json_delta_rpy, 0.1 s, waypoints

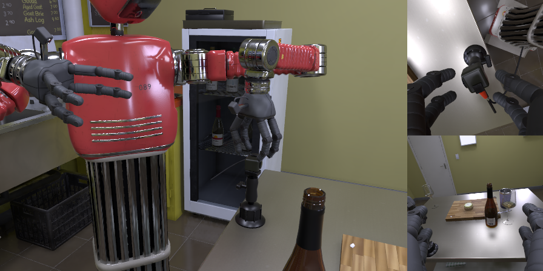R 465 -93 383, 63 75 -22, 75 -66 -11, 126, tips 18 -74 147, 18 74 147, -18 74 147, -18 -74 147. L 374 270 202, 0 0 -100, -95 -32 0, 54, tips 19 35 147, 18 -35 147, -18 -35 147, -18 35 146. Camera 1078 -145 505, -88 35 -31, 37 93 1

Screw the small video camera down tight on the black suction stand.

{"right": {"position": {"x": -0.1, "y": 0.1, "z": 0.8}}, "left": {"position": {"x": 0.0, "y": 0.0, "z": -16.0}, "rotation": {"roll": 0.0, "pitch": 0.0, "yaw": 22.5}, "grip": 0.32, "thumb": {"thumb_x": 0.0, "thumb_y": -8.0, "thumb_z": 0.0}, "index": {"index_x": 0.0, "index_y": 8.0, "index_z": 0.0}, "middle": {"middle_x": 0.0, "middle_y": 8.0, "middle_z": 0.0}, "ring": {"ring_x": 0.0, "ring_y": -8.0, "ring_z": 0.0}}}
